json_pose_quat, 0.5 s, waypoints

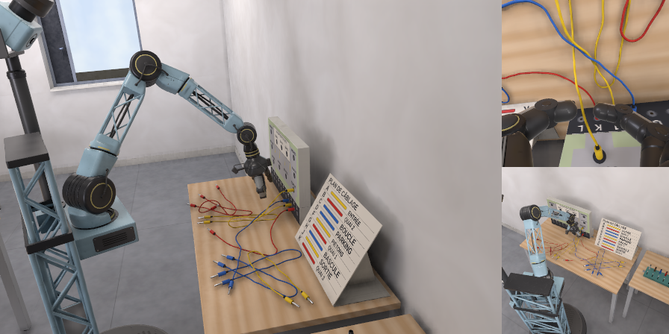R 725 -91 135, 14 -15 -98, 56 83 -5, 19, tips 0 -23 158, 30 125 157, 0 20 160, -30 125 157. Base. Camera -82 -1439 888, 45 81 -37, 86 -51 -7
{"arm": {"position": [0.725, -0.091, 0.135], "rotation": [0.090, 0.286, 0.952, -0.054], "gripper": 0.019, "thumb": [0.000, -0.023, 0.158], "index": [0.030, 0.125, 0.157], "middle": [0.000, 0.020, 0.160], "ring": [-0.030, 0.125, 0.157]}, "base": [0.000, 0.000, 0.000]}

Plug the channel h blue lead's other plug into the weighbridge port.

{"arm": {"position": [0.602, -0.205, 0.129], "rotation": [0.040, 0.493, 0.869, -0.017], "gripper": 0.020, "thumb": [0.000, -0.022, 0.158], "index": [0.030, 0.124, 0.157]}}
